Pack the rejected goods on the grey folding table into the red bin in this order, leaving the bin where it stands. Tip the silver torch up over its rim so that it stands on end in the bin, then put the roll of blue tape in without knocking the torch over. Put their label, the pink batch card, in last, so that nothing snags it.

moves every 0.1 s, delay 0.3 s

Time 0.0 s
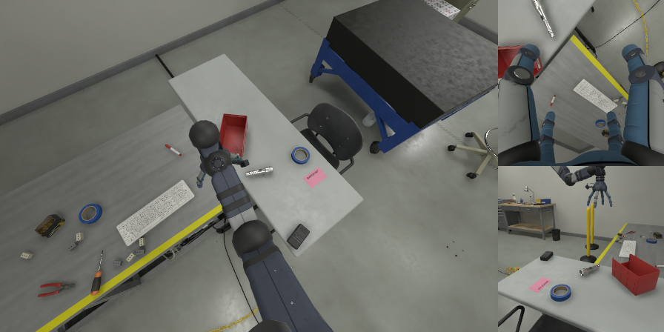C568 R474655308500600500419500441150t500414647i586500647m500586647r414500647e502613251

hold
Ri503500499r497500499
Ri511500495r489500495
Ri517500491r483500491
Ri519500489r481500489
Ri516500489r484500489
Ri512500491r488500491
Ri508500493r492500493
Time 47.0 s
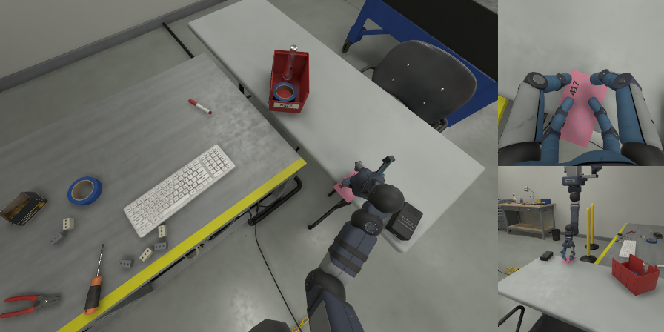C568 R602659305532581548527541413046t500469647i530500646m499531646r469501647e548633222

R487493485503500498500m499503501r497500501
R485495481506500496500m501500500r501499500
R484499477509500494500m503496499r504498499
R481502474510500493500m503495498r505498498
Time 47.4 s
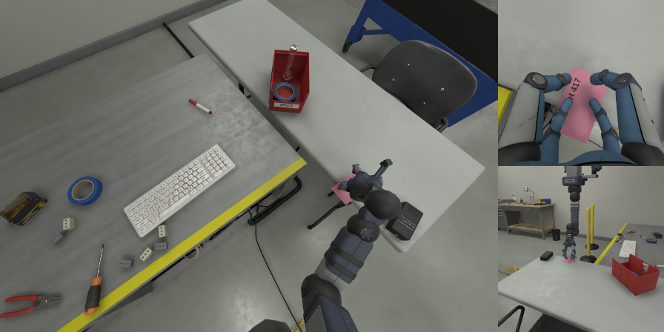C568 R598658301532580550529542414050t500469647i530500646m497535648r465502648e545634219

R481502474510499493500m502496499
R482501475510499493500
R483503476510500494500
R486511481511500493500
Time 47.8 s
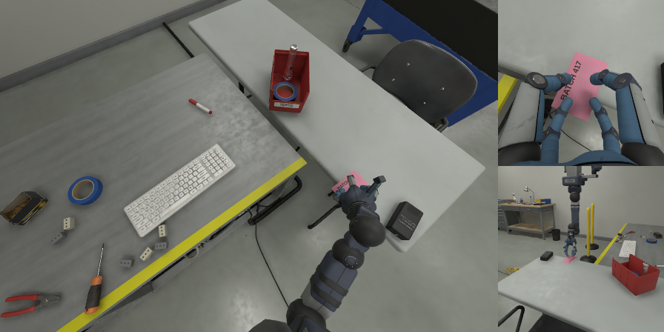C568 R592657292538570560532550420047t500469647i530500646m500532647r468500647e536638205

R491518487512500492500
R498520497510500493500
R505518508508500495500
R509511515
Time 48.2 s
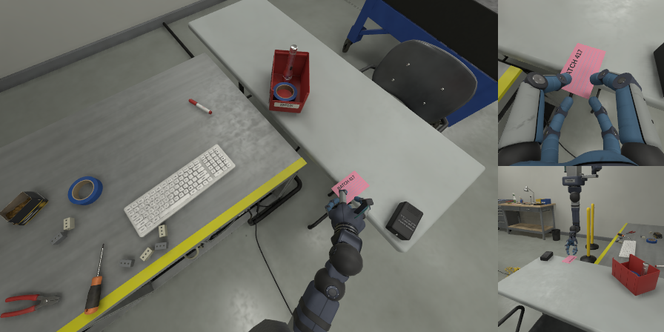C568 R585659283544556570538558428046t500469647i530500646m500531647r469500646e524638186

R508504513
R505501508
hold
hold
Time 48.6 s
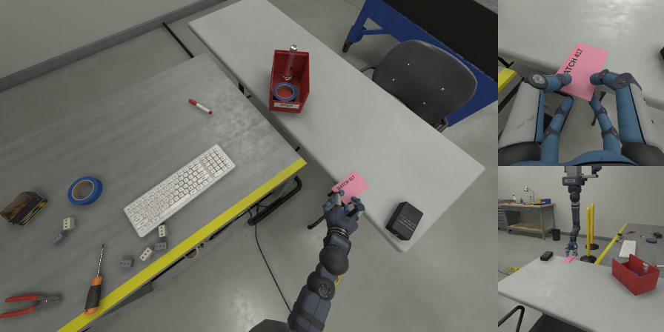C568 R587665286547547574542563434046t500469647i530500646m500531647r469500646e521637182

hold
Rt500503499i499500500m500498500r501500500
Rt500506499i495500500m500495500r505500500
Rm500495500
Rt500505500i495500500m500495500r505500500
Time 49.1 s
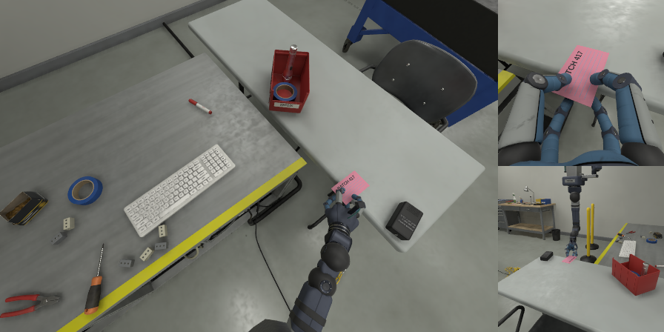C568 R588665287547547574542562434046t500469647i530500646m500530647r469500646e523638184

Rt500504500i495500500m500495500r505500500
Rt500504500i495500500m500495500r505500500
Rt500504500i495500500m500494500r505500500
Rt500504500i495500500m500494500r505500500
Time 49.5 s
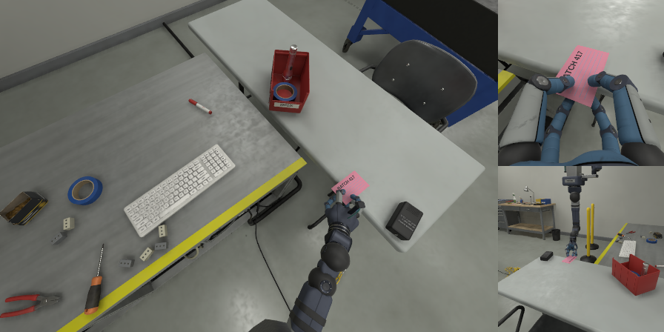C568 R588665287547547574542562434033t500476646i525500647m500525647r474500646e523638184

Rt500504500i495500500m500494500r505500500
Rt500504500i495500500m500494500r505500500
Rt500504501i495500500m500494500r505500500
Rt500504501i495500500m500494500r505500500
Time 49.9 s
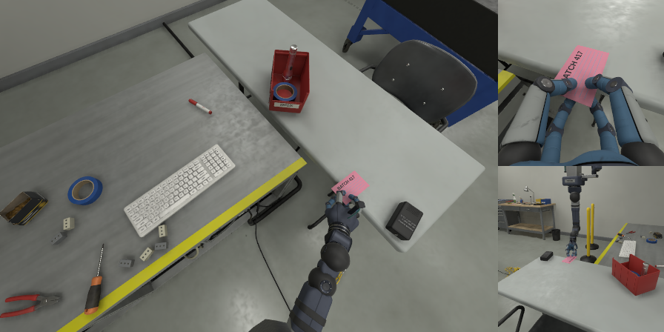C568 R588665287547547574542562434022t500481646i519500647m500518647r480500647e523638184

Rt500505500i494500500m500494499r505500500
Rt500506499i499500499r506500499
Rt500501499i500501499m500499499r504500499
Rt500505497i491501495m501491495r507500496
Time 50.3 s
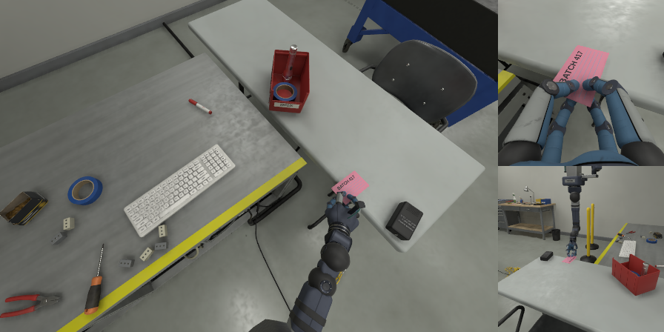C568 R588665287547547574542562434011t500486647i515499647m500512648r486500647e523638184

Rt500510494i484501492m501483491r513499492
Rt500513493i479501489m501479488r518499489
Ri482503490
R500499500i484505491
R500491501i485505492m503480488r518498489
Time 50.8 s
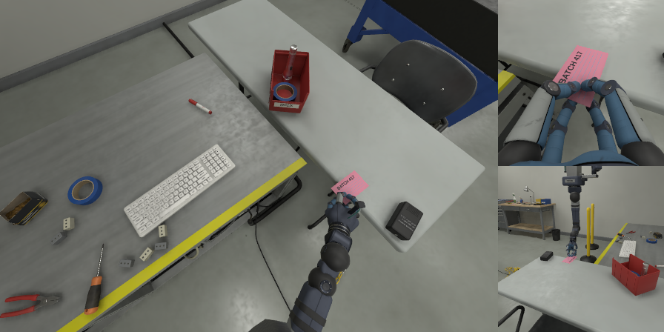C568 R588665287547547575542563434006t500489646i511498646m499511647r489501646e523638184

R501480502
R504466505
R507456510i484502490
R514455521500500502500t500507497i489502494m502488493r510499495
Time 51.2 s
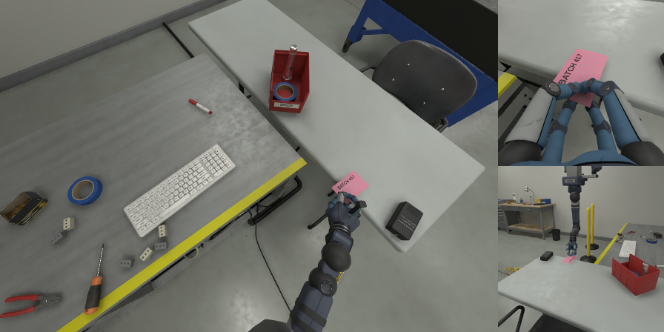C568 R588662288547547575542563434003t500490646i510497645m499509646r489501646e523638184

R520459532500501503500
R526463540499502503500t500507496
R527467542499502504500
R527469542499502504500
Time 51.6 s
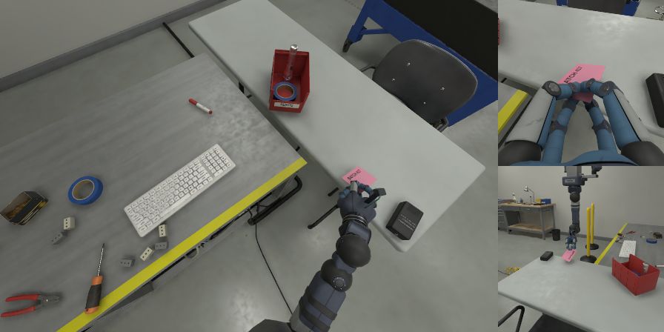C568 R593645294547548574541563434002t500490646i509498645m500508646r490500645e528639192

R528470542499502504500t500508496i488503493m501488493r511499494
R527469543500502504500t500509495i486503491m501486492r512499493
R528469542500502504500t500510494i484502490m501485491r514499492
R527469541499502504500t500511493i483502489m501484490r515499491
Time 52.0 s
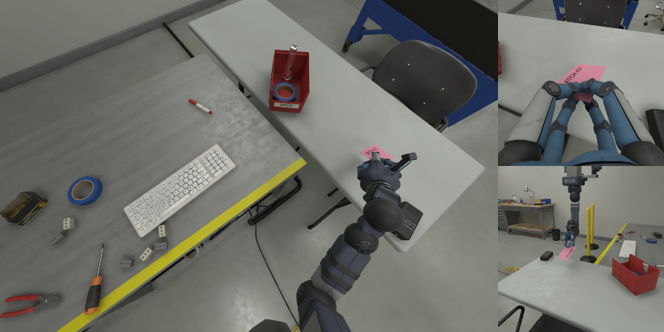C568 R604631312546551572535564432002t500490646i509498645m500508646r490500645e542636215

R527469541499502504500t500511494
R526469541500501504500
R526471538500502504500
R521477530500502503500
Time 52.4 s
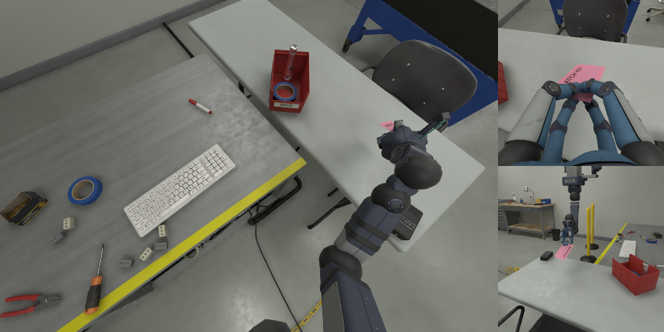C568 R615618330545555570529566430002t500490646i509498645m500508646r491500645e555624237

R513484523500501502500
R506493511
R502498503
Rt500507497i488503493m501490495r509498496
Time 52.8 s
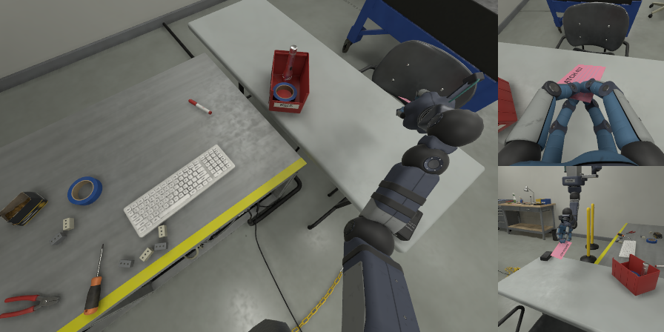C568 R625607345544557569524567429002t500490646i509498645m500508646r491500645e566607252

hold
Rt500507496i487503492
Ri487502492m501489494r509498495
B500498503
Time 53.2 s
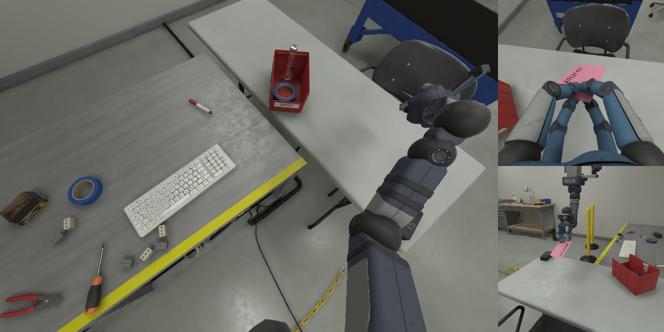C568 R626606347544558569523567429002t500490646i509498645m500508646r490500645e567603254

B498495511
B497491524
B495487537
B494482548
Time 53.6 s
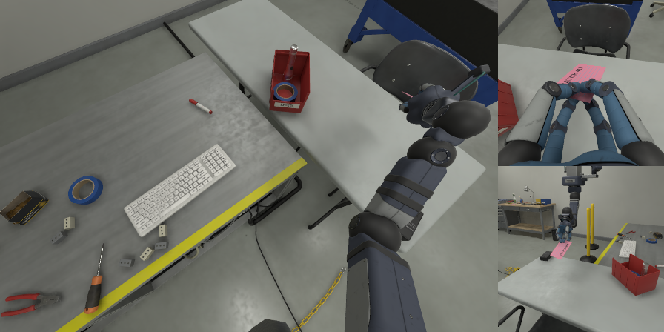C568 R626606347544558569524567429002t500490646i509498645m500508646r490500646e567603254

B493478558
B493474566
B492472572
B492471576
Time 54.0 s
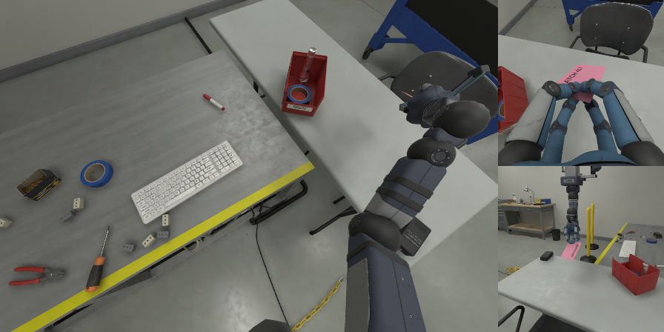C568 R626606347544558569523567429002t500490646i509498645m500508646r490500645e567603253

B491470578
Ri486502491m501490494 B491470578
B492471575
B493473570
